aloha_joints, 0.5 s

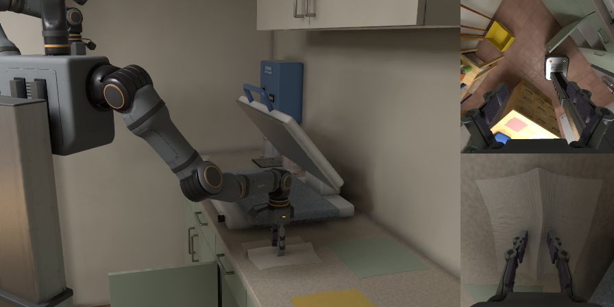R joints 15 30 64 29 -82 33, 474 -445 20, 0 0 -100, 71 71 0, 38. L joints 4 144 112 143 -76 13, 401 338 519, 0 0 -100, 0 -100 0, 106. Torso joints 936. Camera -775 -1001 685, 84 49 -25, 50 -86 -1
[0.064, 2.521, 1.946, 2.501, -1.330, 0.221, 1.00, 0.260, 0.517, 1.125, 0.502, -1.435, 0.571, 0.36, 0.936]

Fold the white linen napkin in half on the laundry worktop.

[0.060, 2.526, 1.943, 2.506, -1.328, 0.218, 1.00, 0.258, 0.519, 1.130, 0.503, -1.438, 0.572, 0.24, 0.936]
